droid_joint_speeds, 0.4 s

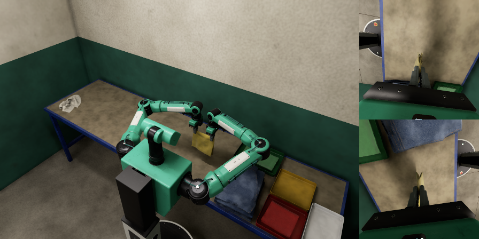R joints 108 27 -97 100 106 -89 -18, 556 -69 297, 0 -1 -100, -100 1 0, 6. L joints 95 26 -80 100 96 -101 -16, 556 65 297, 0 0 -100, 100 0 0, 5. Torso joints 641. Base. Camera -592 -586 1470, 64 44 -63, 57 -82 0

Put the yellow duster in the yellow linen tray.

[0.00, 0.00, 0.00, 0.00, 0.00, 0.00, 0.00, 0.93, 0.00, 0.00, 0.00, 0.00, 0.00, 0.00, 0.00, 1.00, 0.000, 0.043, -0.299, -0.004]
